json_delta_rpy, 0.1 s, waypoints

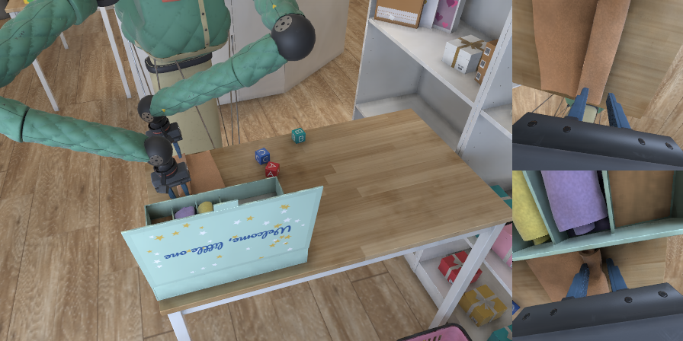R 563 -223 19, 2 16 -99, -15 -98 -16, 32. L 387 -194 45, 2 14 -99, -15 -98 -14, 34. Base. Camera 1492 -335 962, -67 28 -68, 42 91 -4

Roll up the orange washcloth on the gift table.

{"right": {"position": {"x": -0.2, "y": -0.2, "z": -1.3}, "rotation": {"roll": -0.3, "pitch": 0.1, "yaw": 0.0}}, "left": {"position": {"x": 2.3, "y": -0.8, "z": -12.9}, "rotation": {"roll": -0.1, "pitch": 0.0, "yaw": 0.0}, "grip": 0.35}}
